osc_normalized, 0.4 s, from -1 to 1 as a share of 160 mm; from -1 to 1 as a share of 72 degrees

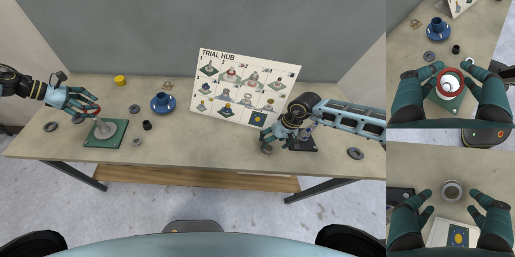R 440 -339 62, 0 0 -100, 0 100 0, 67, tips 19 -42 131, 19 42 131, -19 42 131, -19 -42 131. L 538 373 193, 26 -63 -73, -92 -39 1, 28, tips 19 25 129, 19 -20 128, -19 -35 131, -19 35 131. Base. Camera 126 -1 623, 57 -1 -82, -2 -100 0

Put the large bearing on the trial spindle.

[0.000, 0.016, -0.153, 0.000, 0.000, 0.000, 0.01, 0.000, 0.045, 0.000, 0.000, -0.040, -0.002, 0.000, -0.040, -0.002, 0.000, 0.040, -0.002, 0.000, 0.000, 0.000, 0.000, 0.000, 0.000, 0.50, 0.000, 0.000, 0.000, 0.000, 0.000, 0.000, 0.000, 0.000, 0.000, 0.000, 0.000, 0.000, 0.000, 0.000, 0.000]
